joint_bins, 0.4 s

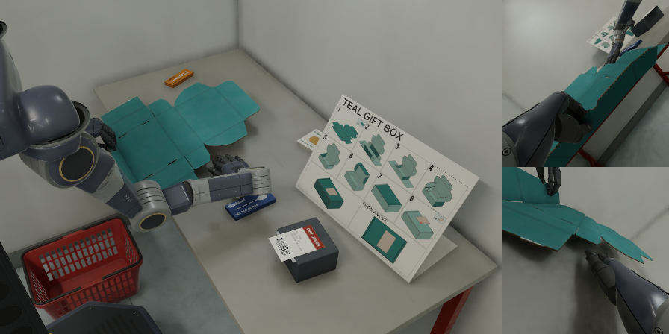R joints -11 34 27 44 40 -77 -99, 543 -51 769, 6 28 -96, 22 93 29, 28, tips 55 104 74, 26 141 100, 4 153 102, -17 145 97, -40 123 85. L joints -9 -36 38 101 99 -52 -102, 327 276 831, 51 -15 -85, -74 43 -52, 0, tips 16 -43 124, 21 -56 126, 4 -52 125, -12 -47 120, -27 -50 109. Torso joints 633. Base. Camera -60 -914 1774, 47 59 -66, 78 -62 0

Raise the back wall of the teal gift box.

122 132 128 116 133 138 125 75 128 128 128 129 130 126 128 128 128 128 128 128 128 128 128 128 128 128 128 128 128 128 0 128 128 128 128 128 128 128 128 128 128 128 128 128 128 128 128 128 128 128
